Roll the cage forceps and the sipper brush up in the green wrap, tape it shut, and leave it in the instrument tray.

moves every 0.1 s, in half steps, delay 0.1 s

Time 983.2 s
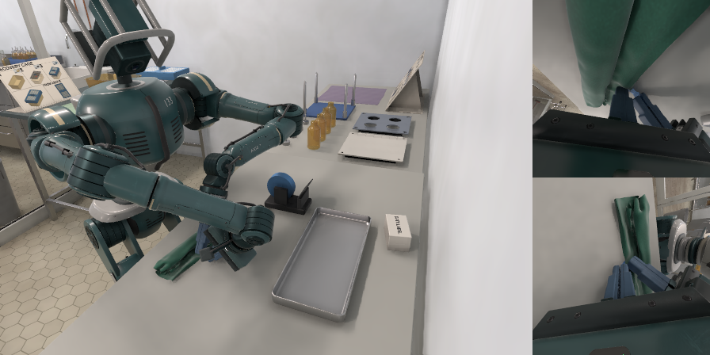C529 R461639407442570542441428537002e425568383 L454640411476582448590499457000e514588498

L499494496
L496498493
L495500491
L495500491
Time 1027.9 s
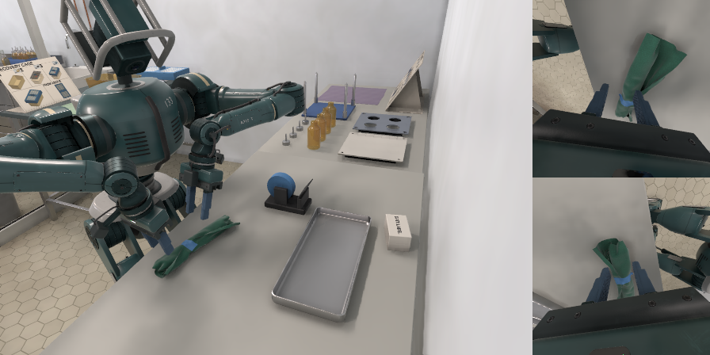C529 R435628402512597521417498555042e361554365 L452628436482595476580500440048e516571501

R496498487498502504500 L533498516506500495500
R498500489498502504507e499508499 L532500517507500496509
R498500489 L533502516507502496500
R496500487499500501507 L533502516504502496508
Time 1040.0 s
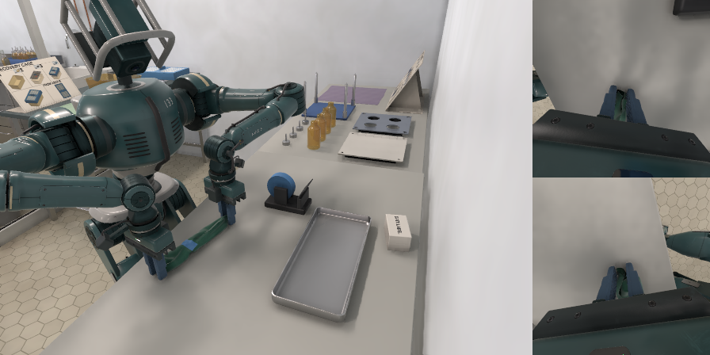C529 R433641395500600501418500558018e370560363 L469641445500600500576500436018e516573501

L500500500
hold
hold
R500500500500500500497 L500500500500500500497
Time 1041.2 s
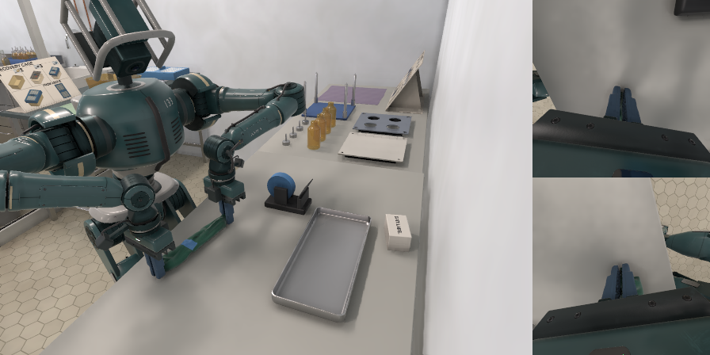C529 R433641395500600501418500558010e370560363 L468641445500600500576500436006e516573501

R500500500500500500497
hold
hold
R500500500500500500504
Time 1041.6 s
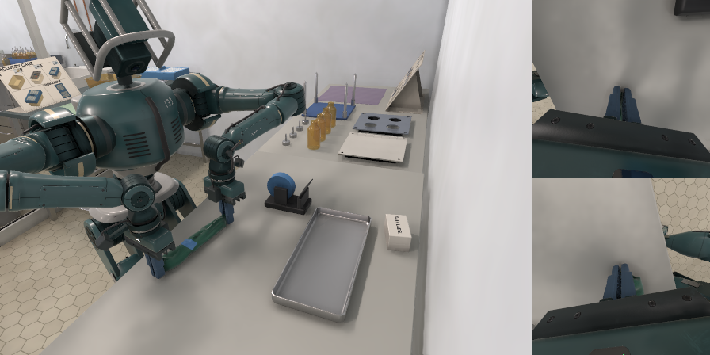C529 R433641395500600501418500558003e370560363 L468641445500600500576500436006e516573501

hold
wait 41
R500500500500500500497 L500500500500500500497
hold
L499500501
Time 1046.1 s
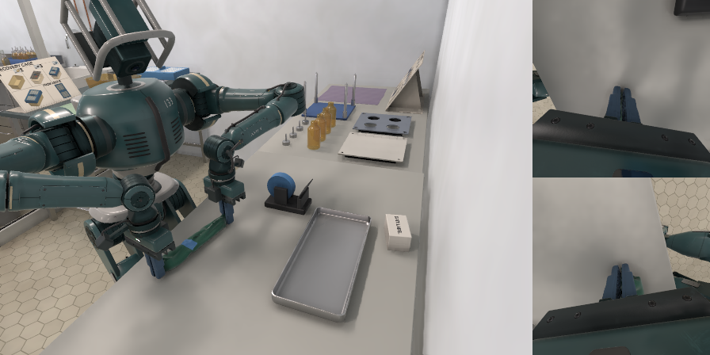C529 R433641395500600501418500558002e370560363 L468641445500600500576500436002e516573501

hold
hold
R500500500500500500509 L500500500500500500509
hold
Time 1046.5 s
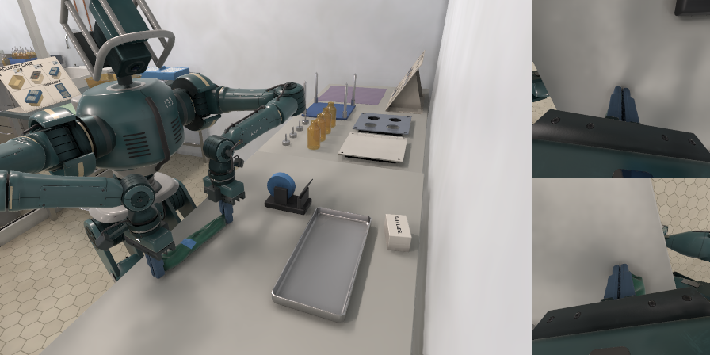C529 R433641395500600501418500558002e370560363 L468641445500600500576500436002e516573501

hold
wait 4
R500498500500500500508 L500500500500500500508
L500498500
R500496500 L499494499
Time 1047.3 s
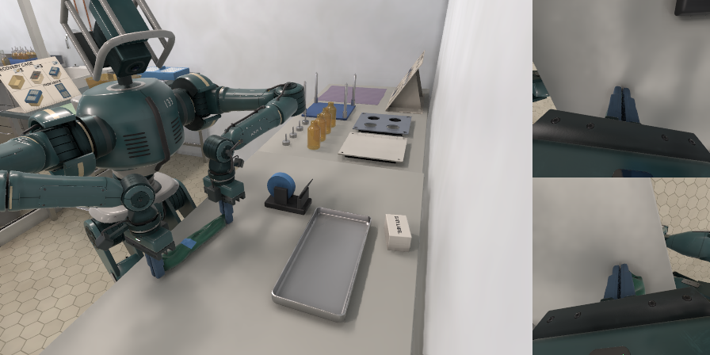C529 R433640395500600501418500558002e370560363 L468641445500600500576500436003e516573501

R500494500 L499492499
R501492501 L500490500
R501490501 L501490499
R500490500 L501490499
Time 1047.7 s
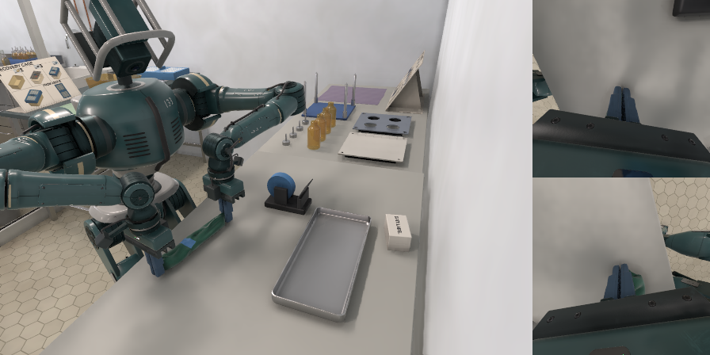C529 R433639395500600501418500558002e370559363 L468639445500600500576500436003e516572501

R500492500 L501492499
R500494500 L500492500
R503492500 L500494500
R503492500 L500492500
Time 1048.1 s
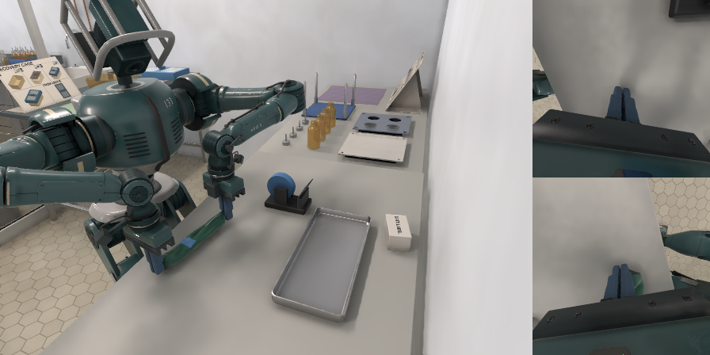C529 R433637395500600501418500558002e370559363 L468638445500600500576500436003e516571502

R500492500 L503492500
hold
R500498500
hold
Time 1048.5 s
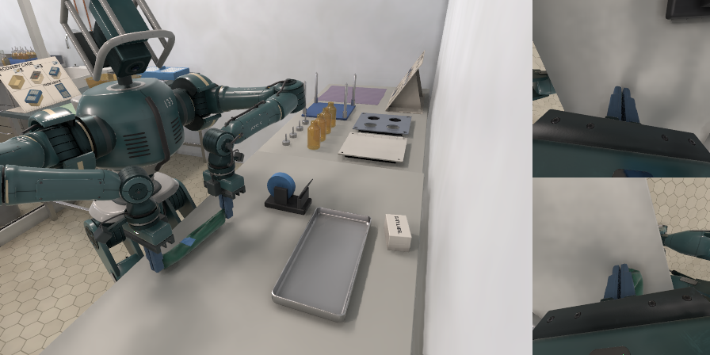C529 R434636395500600501418500558002e369558363 L469637445500600500576500436003e516571502

hold
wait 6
R500496500 L500498500
R499490501 L500496500
R499488501 L501494499
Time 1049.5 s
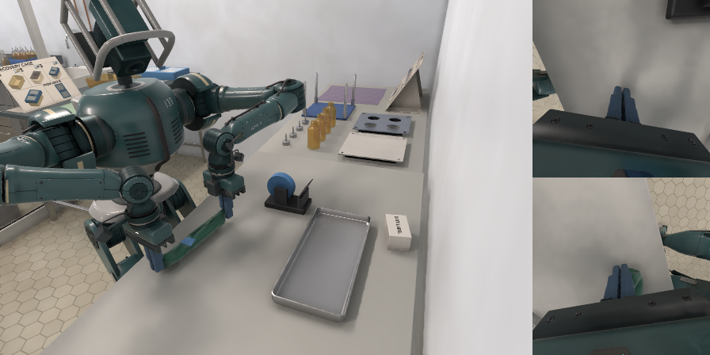C529 R433635395500600501418500558002e369558363 L469636445500600500576500436003e516571502

R500488500 L501492499
R500490500 L501492499
R500490500 L501494499
R501490501 L501494499
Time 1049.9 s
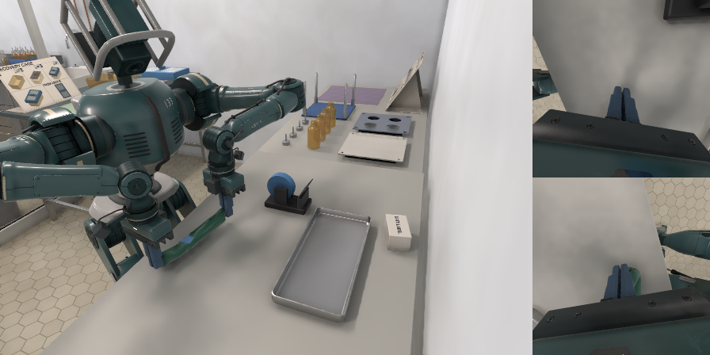C529 R433633395500600501418500558002e368557364 L469635445500600500576500436003e516570502

R501488501 L501494499
R500488500 L501494499
R499490499 L501494499
R500490500 L501494499
